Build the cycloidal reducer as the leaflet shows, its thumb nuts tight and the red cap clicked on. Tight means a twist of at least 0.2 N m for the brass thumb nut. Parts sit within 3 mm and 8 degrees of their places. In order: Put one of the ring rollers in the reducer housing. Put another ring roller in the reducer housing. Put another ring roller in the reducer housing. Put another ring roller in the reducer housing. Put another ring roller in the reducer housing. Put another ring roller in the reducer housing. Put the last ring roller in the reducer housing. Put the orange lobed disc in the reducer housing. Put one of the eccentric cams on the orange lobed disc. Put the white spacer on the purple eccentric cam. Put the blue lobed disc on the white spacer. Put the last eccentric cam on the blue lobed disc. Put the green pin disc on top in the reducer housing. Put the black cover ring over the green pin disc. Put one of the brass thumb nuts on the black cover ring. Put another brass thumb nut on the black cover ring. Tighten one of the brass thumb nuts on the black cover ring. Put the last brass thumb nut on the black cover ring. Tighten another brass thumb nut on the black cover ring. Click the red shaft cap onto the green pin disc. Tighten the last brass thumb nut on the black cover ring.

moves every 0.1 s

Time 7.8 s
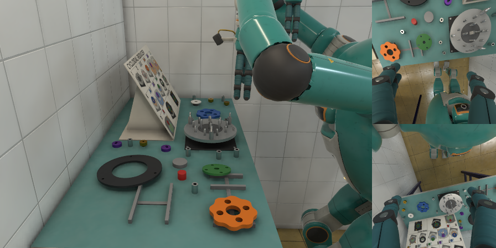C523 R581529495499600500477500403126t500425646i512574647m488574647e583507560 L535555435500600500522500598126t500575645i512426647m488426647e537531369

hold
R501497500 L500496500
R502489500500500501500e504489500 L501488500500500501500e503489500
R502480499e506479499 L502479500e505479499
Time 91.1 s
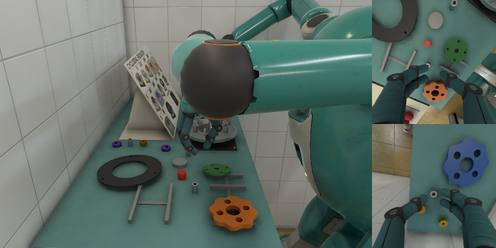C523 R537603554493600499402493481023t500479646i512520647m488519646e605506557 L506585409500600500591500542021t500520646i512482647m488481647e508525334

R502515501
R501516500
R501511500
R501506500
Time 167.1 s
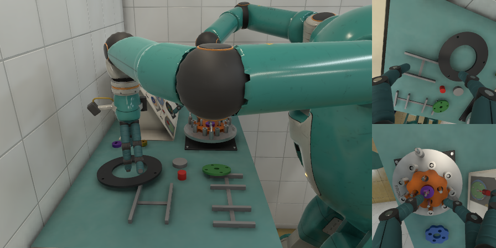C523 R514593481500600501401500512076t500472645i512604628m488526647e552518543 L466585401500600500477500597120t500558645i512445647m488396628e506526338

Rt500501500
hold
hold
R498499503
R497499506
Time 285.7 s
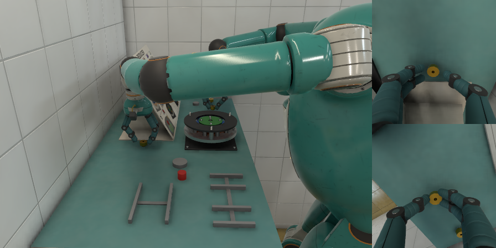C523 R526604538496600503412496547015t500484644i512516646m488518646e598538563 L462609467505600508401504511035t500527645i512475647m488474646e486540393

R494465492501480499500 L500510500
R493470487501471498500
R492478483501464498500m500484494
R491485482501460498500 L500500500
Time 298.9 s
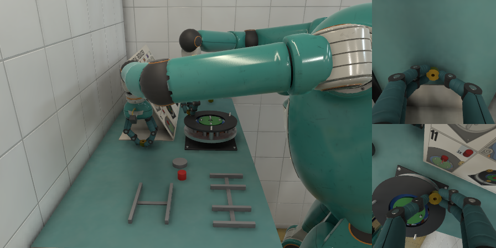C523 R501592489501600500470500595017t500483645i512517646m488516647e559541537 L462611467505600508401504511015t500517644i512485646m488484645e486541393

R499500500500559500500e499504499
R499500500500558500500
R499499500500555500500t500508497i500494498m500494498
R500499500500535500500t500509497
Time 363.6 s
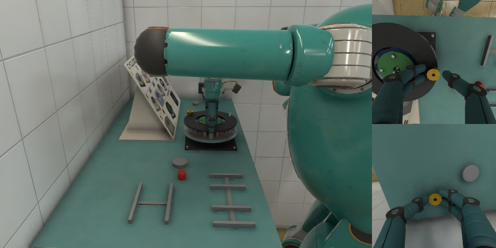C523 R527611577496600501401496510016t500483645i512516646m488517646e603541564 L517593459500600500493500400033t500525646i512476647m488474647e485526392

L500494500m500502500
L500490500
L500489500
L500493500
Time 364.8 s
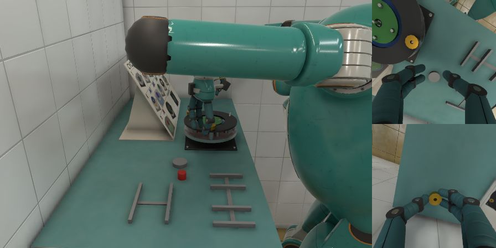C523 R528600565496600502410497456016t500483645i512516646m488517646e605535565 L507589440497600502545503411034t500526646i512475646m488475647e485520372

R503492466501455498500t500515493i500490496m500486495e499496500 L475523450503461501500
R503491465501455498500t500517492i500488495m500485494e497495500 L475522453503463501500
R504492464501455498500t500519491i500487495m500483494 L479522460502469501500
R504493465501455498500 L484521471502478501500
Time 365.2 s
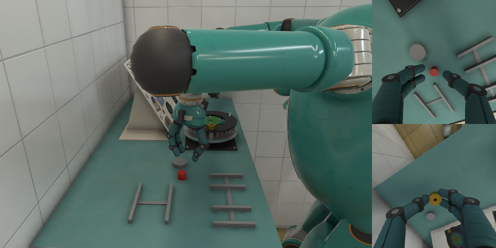C523 R530596549498600502458501409016t500484644i512515646m488517646e604533565 L497599421494600504583507444034t500526646i512475646m488475647e491522349

R503492465501455498500 L491516484501487501500
R504492465500456498500m500483493 L497512494500494500500
R504492465500456498500 L499507498
R504492465500455498500
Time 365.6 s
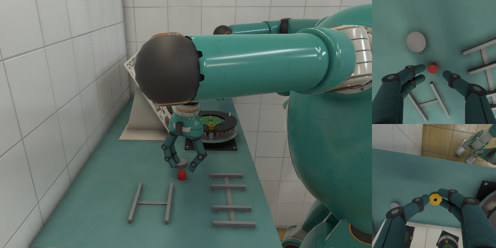C523 R532593534499600502525502403015t500484644i512515646m488517646e601533564 L496603418494600504587508452034t500526646i512475646m488475647e493524344

R504493465500455498500e486497496
R503493465500455498500e484496495
R502492465500455498500
R503492465499455498500
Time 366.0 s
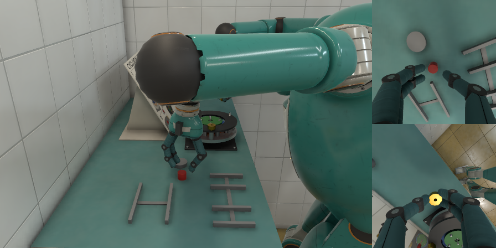C523 R533589519501600502581501441015t500484644i512515646m488517646e594532562 L496603418493600504587508451034t500526646i512475646m488475647e493524344

R503492465499456498500
R502492465499455498500
R502493466499455498500
R502494466499456498500
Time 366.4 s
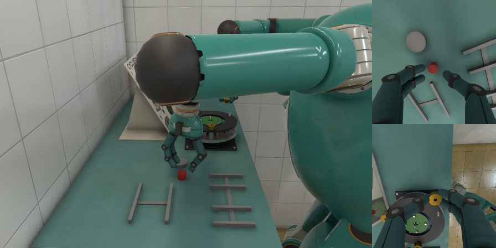C523 R534586503502600502600498506015t500484644i512515646m488517646e584532558 L496603418493600504587508451034t500526646i512475646m488475647e493524344

R503494466499457498500
R503494467499459498500
R502499472499465499500
R501505479499473499500t500515493i500489496m500484494e485501490
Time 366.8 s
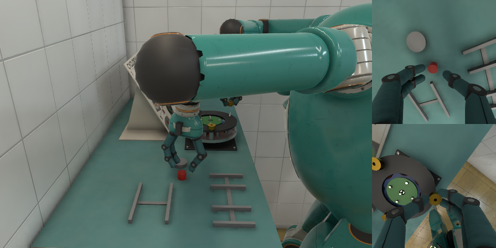C523 R535585490503600502580496559015t500484644i512515646m488517646e574533552 L496603418493600504587508451034t500526646i512475646m488475647e493524344

R501508489499485499500t500512495i500492497m500487495
R501509496500494500500
R501506499
hold
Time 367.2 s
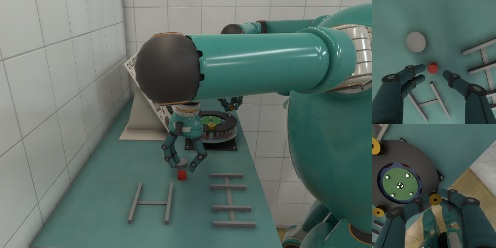C523 R536588488504600503574496567016t500483644i512515646m488517646e572534551 L496603418493600504587508451034t500526646i512475646m488475647e493524344

R500500500
hold
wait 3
R499501501 L499508500
R498502502 L499516501
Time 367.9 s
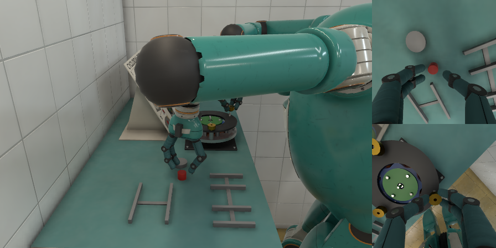C523 R535588488504600503574496567016t500483644i512515646m488517646e572534551 L495605418494600504587508451034t500526646i512475646m488475647e493525345

R498503502 L499516501
R499503501 L499511501
R499503500 L499506500
R499504500
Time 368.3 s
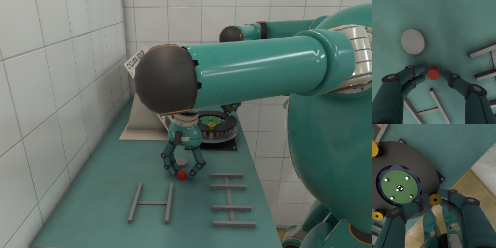C523 R535590489503600503574496567016t500483644i512515646m488517646e572535551 L495610418494600504587508451034t500526646i512475646m488475647e492528346

R500504500
R501504500
R501506500t500514494i500491497m500486495
R500507500500504500500t500516493i500490497m500484494 L500501500
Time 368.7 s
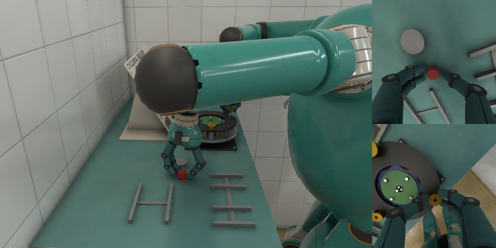C523 R535590489503600503575496566016t500483644i512515646m488517646e572535551 L495610418493600504587508451034t500526646i512475646m488475647e492528346

R500506500500524500500t500518492i500488496m500483494
R501506501500545500500
R501506502500555499500
R502506502499558499500i500489496
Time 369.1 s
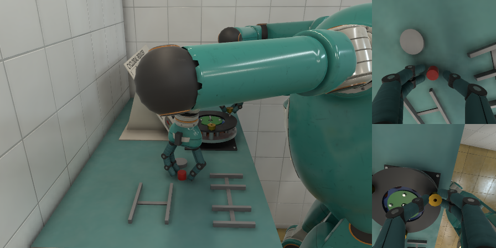C523 R535591489505600500600495506015t500484644i512515645m488517646e573537551 L495610418494600504587508451034t500526646i512475646m488475647e492528346

R502506501500558500500
R502506501500558500500
R502505501500558500500
R501505501500558500500
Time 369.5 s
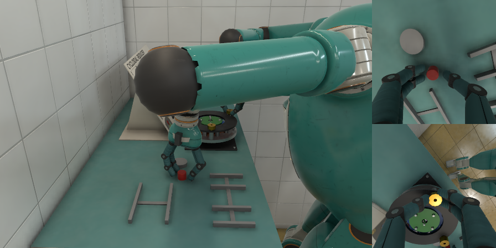C523 R536592489503600496569495428015t500484644i512515646m488518646e576540553 L495610418494600504587508451034t500526646i512475646m488475647e492528346

R501500501501558500500
R502499501501558500500m500481492
R502499501500557500500
R501499500500558500500e504501502
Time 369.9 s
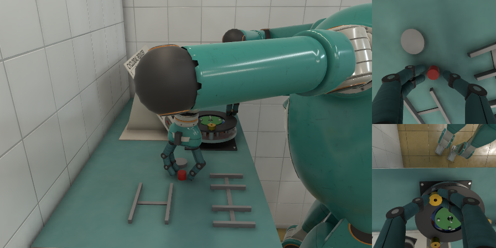C523 R536592489499600495489495401015t500484644i512515646m488518646e578542553 L495610418493600504587508451034t500526646i512475646m488475647e492528345

R501499500500558500500
R501499499500557500500
R501499499500557500500
R500499499500557500500
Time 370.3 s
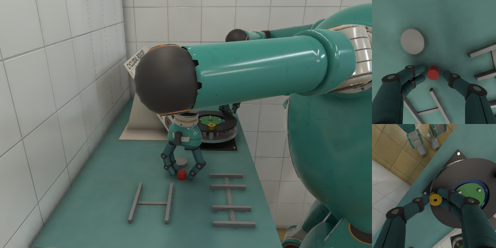C523 R537592488496600498417495444015t500484644i512515646m488517646e578544553 L495610418493600504587508451034t500526646i512475646m488475647e492528346

R499500499500558500500
R499500499500557500500
R499499499500557500500e494498497
R498499499500558500500e493490498
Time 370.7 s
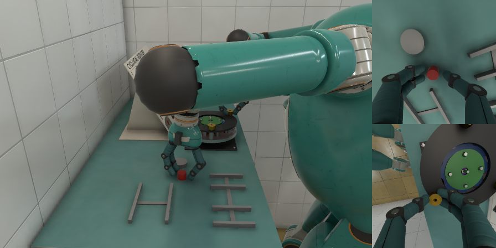C523 R536592488496600501404496527015t500484644i512514646m488517646e576545552 L495610418494600504587508451034t500526646i512475646m488475647e492528346

R498499500500558500500
R498499500500557500500e493491498
R497500500500557500500e493490498
R497499501500557500500
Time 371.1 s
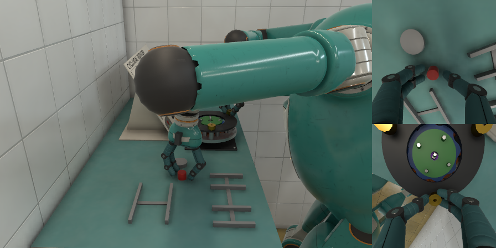C523 R536592488498600504458496591015t500484644i512514645m488517646e573542551 L495610418493600504587508451034t500526646i512475646m488475647e492528346

R498499501500557500500
R498499501500554500500
R498499501500534500500
hold
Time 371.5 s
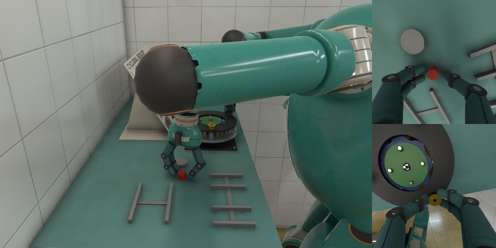C523 R535592488501600504519496598015t500483644i512514645m488517646e572544549 L495610418493600504587508451034t500526646i512475646m488475647e492528346

hold
L500500500
Rt500514495i500493498m500486495 Lt500495500i500504500m500504500
Rt500505498i500498499m500495498 Lm500505500
R499499500500495500500t500499500i500501500m500501500 Lt500495500i500505500m500505500
R500500500500475500500t500498500i500502500m500502500 Lt500495500i500505500m500505500
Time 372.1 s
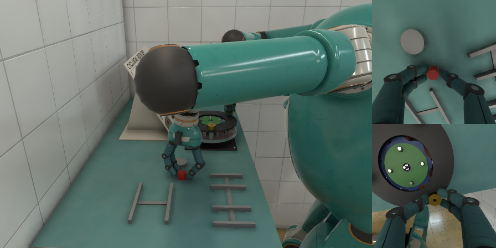C523 R535592488501600504517496599017t500482645i512515646m488518647e572544549 L495610418493600504587508451026t500521646i512478646m488479647e492528346

R501500499500453500500t500497500i500503500m500503500 Lt500495500i500504500m500505500
R502500499500443500500 Lt500495500i500504500m500505500
R502500500499442500500e505491506 Lt500495500i500505500m500505500
R502500500499441501500i500502500 Lt500499500m500502500
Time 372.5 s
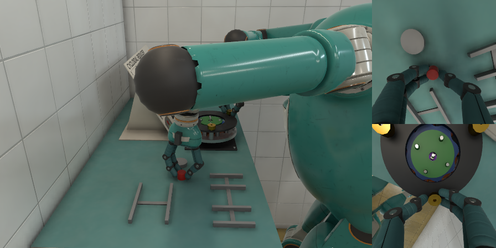C523 R536592488498600503442496581023t500479645i512517646m488520647e574541551 L495610418493600504587508451017t500517646i512482647m488483647e492528345

R502499501500441501500t500499500i500503500 Lt500497499i500501500m500502499
R502500501500441501500 Lt500492497i500504498m500505498
R501500501500441500500m500501500 Lt500488495i500507497m500508497
R501500501500441500500t500499501i500502501 Lt500487495i500508497m500509497
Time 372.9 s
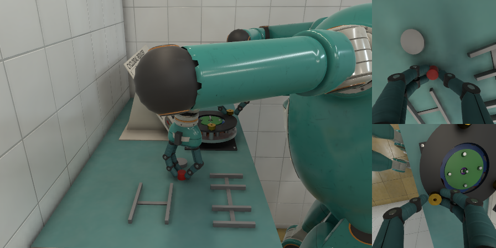C523 R536592488495600500400495506025t500479645i512520646m488521647e576539553 L495610418494600504587508451015t500516646i512483646m488484647e492528345

R501500502500442501500 Li500509497m500510497
R500500502500442502500
R500500502500441501500
R499500502501441501500e502492502
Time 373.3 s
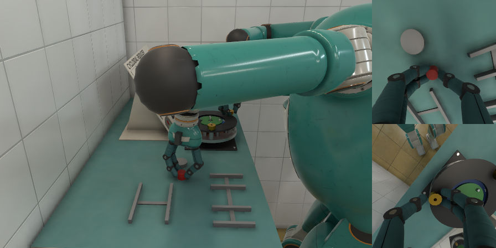C523 R537592489496600495433494426027t500478646i512522647m488522647e579537555 L495610418493600504587508451014t500515645i512483646m488484647e492528345

R499500502501441501500
R499499501500441501500
R499500501500441501500
R499500501501441502500
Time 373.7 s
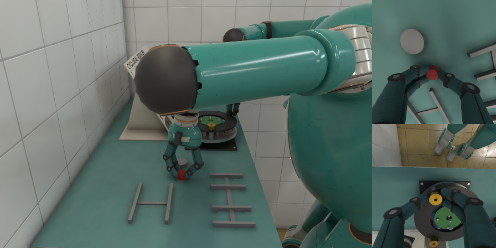C523 R536592489499600493515494401027t500478646i512522647m488522647e579535555 L495610418494600504587508451014t500515645i512483646m488484647e492528346

R499500500501441502500
R498500499501441502500
R498500499501441502500
R499500499501442502500
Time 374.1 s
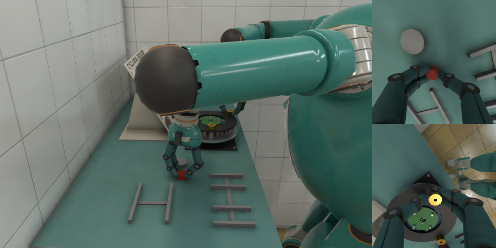C523 R536592489501600495587496450027t500478646i512522647m488522647e577535554 L495610418493600504587508451014t500515645i512483646m488484647e492528346

R499500499501442502500
R499500499501441502500e495494497
R499499498501441502500
R500499498501441502500
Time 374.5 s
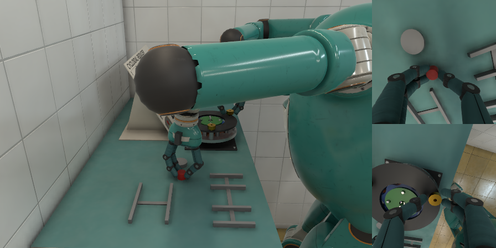C523 R535592489502600498593499536027t500478646i512522647m488522647e575533553 L495610418493600504587508451014t500515645i512483646m488484647e492528346

R501500498501445502500
R501500499501466501500
R500500500
hold
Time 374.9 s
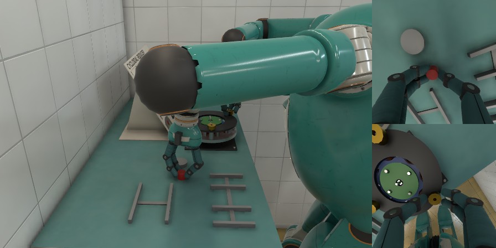C523 R535592488501600500562500578027t500478646i512522647m488522647e574532552 L495610418493600504587508451014t500515645i512483646m488484647e492528346

hold
Rt500505500i500495500m500496500
R500500500500504500500m500495500
R500500500500525500500i500495500m500495500
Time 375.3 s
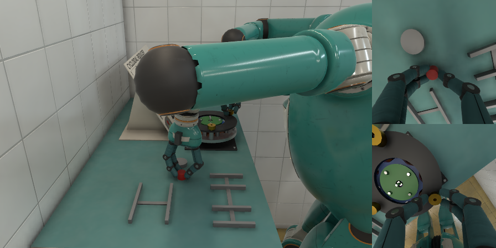C523 R535592488501600500568500573020t500481646i512518647m488519647e574532552 L495610418493600504587508451014t500515645i512483646m488484647e492528346

R500500500500547500500t500503499i500498499m500498499
R499500501500556500500t500507497i500496498m500495498
R499500501500558500500t500510496i500494497m500493497
R500500501500559500500t500508497e501500501
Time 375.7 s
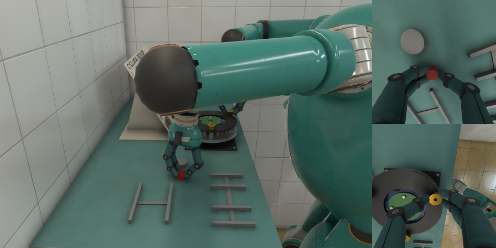C523 R535592489500600499600500497016t500484645i512516646m488518646e574534552 L495610418494600504587508451014t500515645i512483646m488484647e492528346

R500500501500559500500t500508497i500494498m500492497
R501500501500559500500t500509496
R501500501500559500500t500510496i500492498m500491497
R500500500500559500500
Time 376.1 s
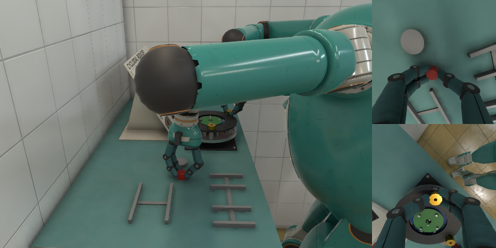C523 R536592489500600499561499420015t500484644i512516646m488518646e575535553 L495610418493600504587508451014t500515645i512483646m488484647e492528346

R500500500501559500500t500510496m500490497
R500500500500559500500i500492497
R500500500500559500500m500491497
R500499500500559500500t500509497e500501500
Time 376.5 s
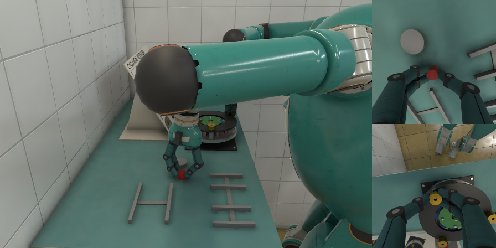C523 R536592489500600500476500403015t500484645i512515646m488517646e575537553 L495610418493600504587508451014t500515645i512483646m488484647e492528345

R500499500500559500500
R499499500500559500500i500493498m500492498
R499500500500559500500i500494498
R499500500501559500500t500509497m500493498
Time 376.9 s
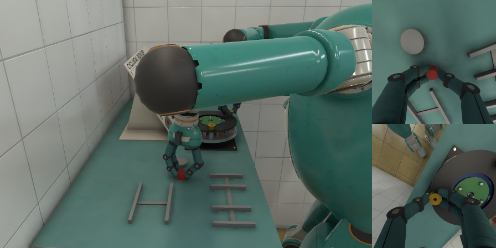C523 R536592488500600500409500458015t500484645i512515646m488517646e575538553 L495610418493600504587508451014t500515645i512483646m488484647e492528345

R499500500501559500500t500508497i500495498m500494498
R499500501500559500500t500507497
R499500501500559500500i500496498m500495498
R499500501500559500500t500507498i500496499e499502499
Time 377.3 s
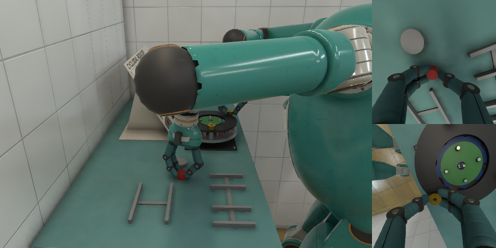C523 R536592488500600500410500544016t500483645i512515646m488517646e575541552 L495610418493600504587508451014t500515645i512483646m488484647e492528345

R499500500500559500500
R499500501501559500500t500509497m500494498
R499500501501559500500
R499500501500559500500t500508497m500495499
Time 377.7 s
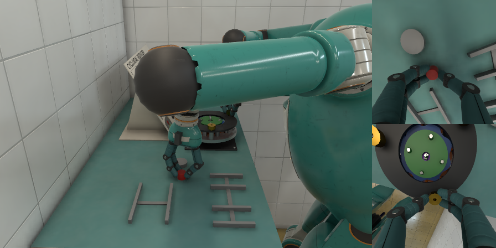C523 R536592488500600500478500598016t500483645i512515646m488516646e574543551 L495610418493600504587508451014t500515645i512483646m488484647e492528345

R499500501500555500500t500507497i500497499m500496499
R499500501500535500500
Rt500506498i500498499
Rm500496499
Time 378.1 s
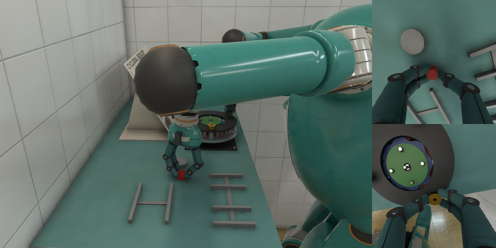C523 R535592488500600500519500598016t500483645i512515646m488517646e575545551 L495610418493600504587508451014t500515645i512483646m488484647e492528345

hold
Rt500505498m500497499
R500500501t500502500i500499500m500499500
R500500501500496500500t500499500i500501500m500501500
R500500501500475500500t500498500i500502500m500502500
R501500501500454500500t500497500i500504500m500504500
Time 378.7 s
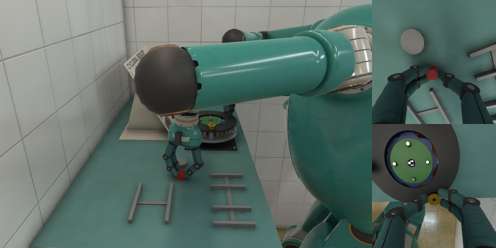C523 R535592488500600500494500600020t500480646i512516646m488518646e575544551 L495610418493600504587508451014t500515645i512483646m488484647e492528345

R501500500500444500500e500491501
R502500500500441500500t500499499m500502500
R501500500500441500500 Lt500489496i500510497m500511496
R501501500500442500500i500501500
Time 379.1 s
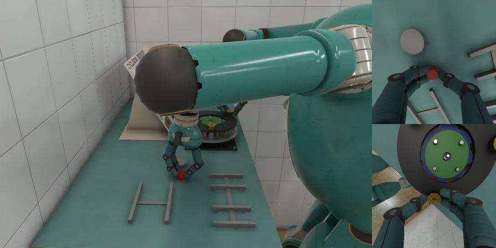C523 R536592488500600500419500559024t500479645i512519646m488521646e575541552 L495610418494600504587508451014t500515645i512484646m488484647e492528346

R501500501500441500500t500499500i500502500
R501499501500441500500m500501500
R500499501500442500500
R499499501500442500500
